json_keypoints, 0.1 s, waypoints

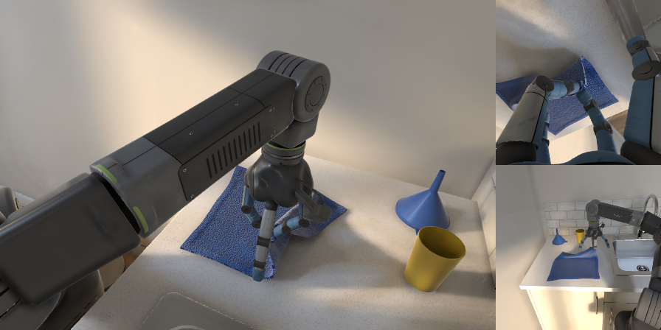R 231 -406 1015, 0 0 -100, -14 99 0, 0, tips 0 -9 142, 90 0 145, 0 7 141, -90 0 145. Camera -148 -508 1414, 76 31 -57, 41 -91 5
{"arm": {"points": [231.2, -405.8, 1134.7, 232.3, -416.1, 1014.8, 229.5, -396.0, 1014.7], "thumb": [0.0, -9.3, 141.6], "index": [89.7, 0.0, 144.8], "middle": [0.0, 7.0, 140.8], "ring": [-89.6, 0.0, 144.8]}}

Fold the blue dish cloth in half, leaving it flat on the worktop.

{"arm": {"points": [228.1, -374.6, 1134.7, 229.0, -384.5, 1014.7, 226.5, -364.7, 1014.8], "thumb": [0.0, 10.7, 127.1], "index": [89.4, 0.0, 145.0], "middle": [0.0, -22.4, 116.1], "ring": [-89.2, 0.0, 145.0]}}
